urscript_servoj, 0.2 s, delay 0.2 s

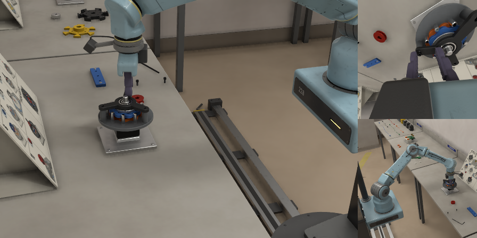R joints -27 60 -55 82 29 76 137, 656 -28 119, -1 -2 -100, 27 96 -2, 34. Torso joints 531. Base. Camera 921 1212 743, -26 -83 -49, -96 29 2
servoj([-0.4678, 1.0466, -0.9657, 1.4387, 0.5096, 1.3326, 2.3949])
rq_move(135)
set_torso([0.531])
set_base([0.000, 0.000, 0.0000])

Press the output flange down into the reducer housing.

servoj([-0.4744, 1.0573, -0.9820, 1.4329, 0.5178, 1.3499, 2.4501])
rq_move(64)
set_base([0.000, 0.000, -0.0001])
